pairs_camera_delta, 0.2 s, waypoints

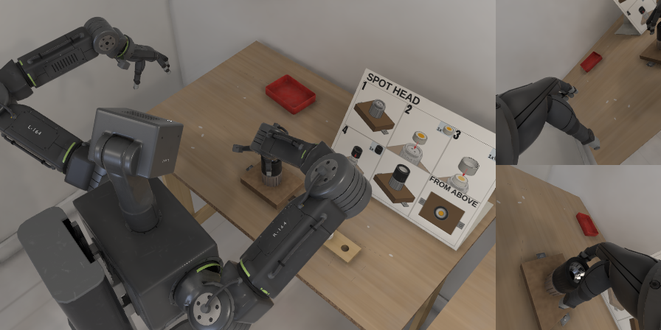R 64 -12 1387, 4 66 75, 22 -74 63, 74, tips 12 -4 105, 20 83 106, 5 83 105, -8 34 55, -18 33 50. L -259 -236 1414, 4 65 76, -78 49 -38, 81, tips 13 10 103, 18 -89 104, 3 -90 105, -11 -90 102, -24 -88 86. Base. Camera 1156, -5 -65 -76

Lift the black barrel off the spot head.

R: position x=+0 y=-1 z=+1 rotation rx=+1.5 ry=+14.7 rz=+17.0 grip=+1 thumb thumb_x=+0 thumb_y=+0 thumb_z=+0 index index_x=+0 index_y=+0 index_z=+0 middle middle_x=+0 middle_y=+0 middle_z=+0 ring ring_x=+0 ring_y=+0 ring_z=+0 little little_x=+0 little_y=+0 little_z=+0 | L: position x=+0 y=+0 z=+0 | base forward=+0 left=+0 turn_left=+0.0
